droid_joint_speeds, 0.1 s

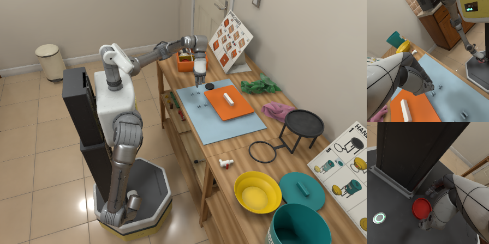R joints -23 31 -60 69 -89 17 57, -8 -124 286, 0 0 -100, -7 100 0, 68, tips 12 9 134, 26 93 135, 7 93 136, -11 43 71. L joints 60 53 -25 122 113 -88 -22, 497 117 994, 0 -4 -100, 23 97 -4, 0, tips 17 -43 135, 18 -56 136, 7 -47 75, -11 -44 67. Torso joints 585. Base. Camera 83 -1002 1919, 20 66 -72, 96 -28 0

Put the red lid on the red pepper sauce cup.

[0.00, 0.00, 0.00, 0.00, 0.00, 0.00, 0.00, 0.34, 0.000, 0.000, 0.000, 0.000, 0.000, 0.000, 0.000, 0.000, 0.000, 0.000, 0.000, 0.000, 0.00, 0.00, 0.00, 0.00, 0.00, 0.00, 0.00, 1.00, 0.009, -0.064, -0.020, 0.014, 0.062, -0.023, -0.001, 0.000, -0.023, 0.000, -0.005, -0.021, 0.000, 0.000, 0.000, 0.00]
